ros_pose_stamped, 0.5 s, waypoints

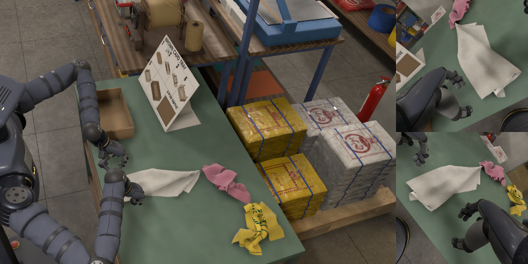R 428 -176 948, -23 -8 -97, 91 32 -24, 46, tips 15 16 125, 24 77 125, 6 78 126, -10 40 66, -22 39 60. L 425 47 915, -17 0 -98, -98 -1 17, 49, tips 15 -15 124, 24 -79 126, 6 -79 125, -10 -40 66, -22 -39 59. Base. Camera 226 -1037 2270, 33 62 -72, 93 -36 11
right_pose: {position: {x: 0.4277, y: -0.1760, z: 0.9477}, orientation: {x: -0.572, y: -0.811, z: 0.101, w: 0.070}}
right_gripper: {position: 0.0463}
right_thumb: {thumb_x: 0.0149, thumb_y: 0.0160, thumb_z: 0.1245}
right_index: {index_x: 0.0240, index_y: 0.0769, index_z: 0.1254}
right_middle: {middle_x: 0.0063, middle_y: 0.0775, middle_z: 0.1257}
right_ring: {ring_x: -0.0100, ring_y: 0.0403, ring_z: 0.0659}
right_little: {little_x: -0.0216, little_y: 0.0393, little_z: 0.0596}
left_pose: {position: {x: 0.4247, y: 0.0474, z: 0.9151}, orientation: {x: 0.708, y: -0.701, z: -0.061, w: 0.062}}
left_gripper: {position: 0.0487}
left_thumb: {thumb_x: 0.0150, thumb_y: -0.0150, thumb_z: 0.1244}
left_index: {index_x: 0.0235, index_y: -0.0788, index_z: 0.1256}
left_middle: {middle_x: 0.0065, middle_y: -0.0788, middle_z: 0.1255}
left_ring: {ring_x: -0.0099, ring_y: -0.0402, ring_z: 0.0660}
left_little: {little_x: -0.0217, little_y: -0.0391, little_z: 0.0591}
base: {forward: 0.0000, left: 0.0000, turn_left: 0.000}

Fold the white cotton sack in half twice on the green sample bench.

right_pose: {position: {x: 0.4280, y: -0.1766, z: 0.9476}, orientation: {x: -0.572, y: -0.811, z: 0.101, w: 0.071}}
right_gripper: {position: 0.0460}
right_ring: {ring_x: -0.0101, ring_y: 0.0403, ring_z: 0.0654}
right_little: {little_x: -0.0214, little_y: 0.0393, little_z: 0.0596}
left_pose: {position: {x: 0.4202, y: 0.0158, z: 0.8603}, orientation: {x: 0.723, y: -0.691, z: -0.015, w: 0.013}}
left_gripper: {position: 0.0476}
left_thumb: {thumb_x: 0.0149, thumb_y: -0.0157, thumb_z: 0.1244}
left_index: {index_x: 0.0235, index_y: -0.0780, index_z: 0.1260}
left_middle: {middle_x: 0.0064, middle_y: -0.0789, middle_z: 0.1255}
left_ring: {ring_x: -0.0099, ring_y: -0.0402, ring_z: 0.0656}
left_little: {little_x: -0.0215, little_y: -0.0391, little_z: 0.0592}
